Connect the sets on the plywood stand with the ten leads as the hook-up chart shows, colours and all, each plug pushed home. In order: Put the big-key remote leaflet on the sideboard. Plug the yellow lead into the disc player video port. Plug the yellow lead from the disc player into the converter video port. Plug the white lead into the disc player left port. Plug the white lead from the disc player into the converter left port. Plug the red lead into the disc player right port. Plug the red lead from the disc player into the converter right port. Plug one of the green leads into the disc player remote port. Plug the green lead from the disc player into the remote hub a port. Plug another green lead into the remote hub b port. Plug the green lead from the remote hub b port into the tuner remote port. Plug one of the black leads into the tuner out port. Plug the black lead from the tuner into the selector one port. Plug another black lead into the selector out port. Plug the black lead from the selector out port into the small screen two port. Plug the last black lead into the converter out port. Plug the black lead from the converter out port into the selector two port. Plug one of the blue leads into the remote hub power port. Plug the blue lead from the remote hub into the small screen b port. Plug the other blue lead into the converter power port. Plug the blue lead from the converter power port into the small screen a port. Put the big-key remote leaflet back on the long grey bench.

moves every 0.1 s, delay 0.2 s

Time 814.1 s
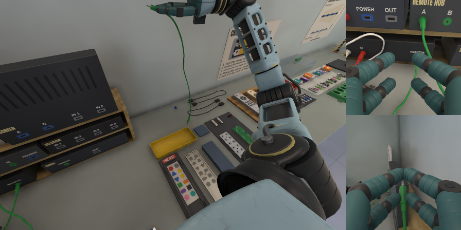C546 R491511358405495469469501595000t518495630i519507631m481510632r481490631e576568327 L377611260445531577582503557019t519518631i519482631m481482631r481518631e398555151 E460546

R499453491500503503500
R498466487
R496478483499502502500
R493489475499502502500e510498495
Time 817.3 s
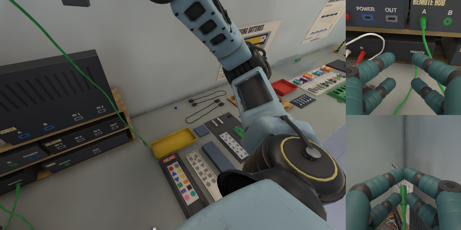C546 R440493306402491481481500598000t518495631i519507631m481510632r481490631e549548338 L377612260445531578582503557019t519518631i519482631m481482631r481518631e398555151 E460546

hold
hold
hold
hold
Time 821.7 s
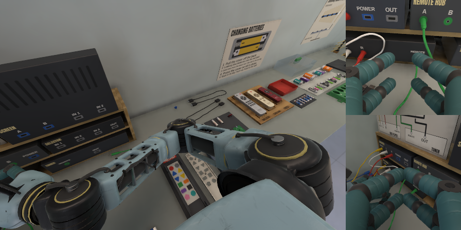C546 R411580271405523519520502598000t518495631i519507631m481506630r481494630e509596313 L378611260445531578582503557019t519518631i519482631m481482631r481518631e399555151 E460546

R500553506499515495500e511532466
R501553508499515495500e514531465
R503553509499514496500e516528467
R505552511498513496500e518526467
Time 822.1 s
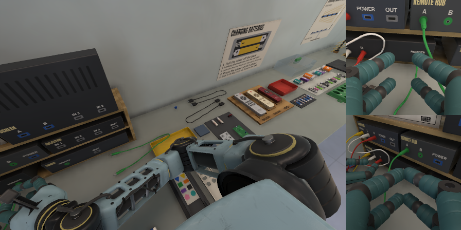C546 R411595274409528532534502594000t518495631i519507631m481506630r481494630e512604305 L377611260445531578582503557019t519518631i519482631m481482631r481518631e399555151 E460546

R506551515498513496500e519522471
R507549517498512496500e520520471
R508549517498511496500e519517473
R508548516498510496500e518515472
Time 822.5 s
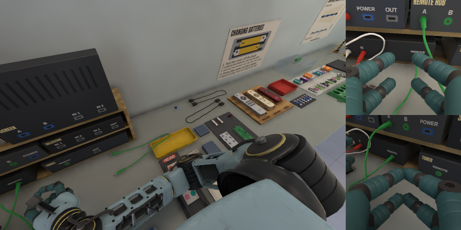C546 R412612278416533544547502588000t518495631i519507631m481506630r481494630e517612295 L377611260445531578582503557019t519518631i519482631m481482631r481518631e399555151 E460546

R506543511498507497500e514511477
R504534506499504499500e512508481
R503521503e508505487
R502511501500501500500e504503492
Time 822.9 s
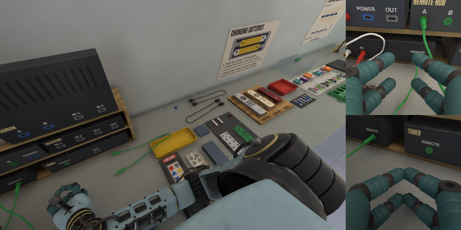C546 R414628283423537552556502583000t518495631i519507631m481506630r481494630e524618285 L377611260445531578582503557019t519518631i519482631m481482631r481518631e399555151 E460546

R502504500e501501497
hold
hold
hold
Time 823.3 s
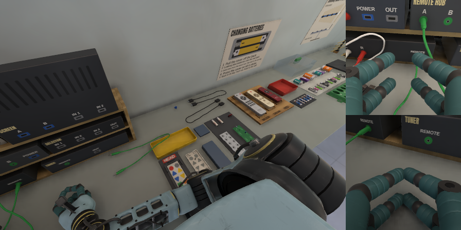C546 R415631283423537552557502582000t518495631i519507631m481506630r481494630e525619284 L377611260445531578582503557019t519518631i519482631m481482631r481518631e399555151 E460546

hold
hold
R501499501
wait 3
R502498500
R502494500e500495500 L501494500e500495500
R502486500e500487500 L501486500e500487500
R501477500e499479499 L502476500e500478500
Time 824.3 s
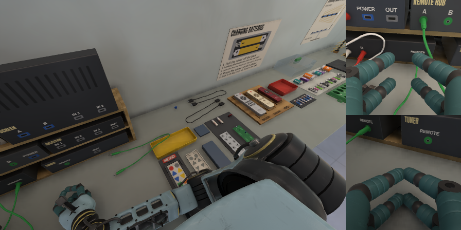C546 R415631284423537552557502582000t518495631i519507631m481506630r481494630e526618284 L377611260445531578582503557019t519518631i519482631m481482631r481518631e399555151 E460546

R501470500e499474499 L502470500e501472499
R501467500e499472499 L502467500e501470499
R501468500e499471500 L501468500e501470499
R501475500e500471500 L501475500e499473501
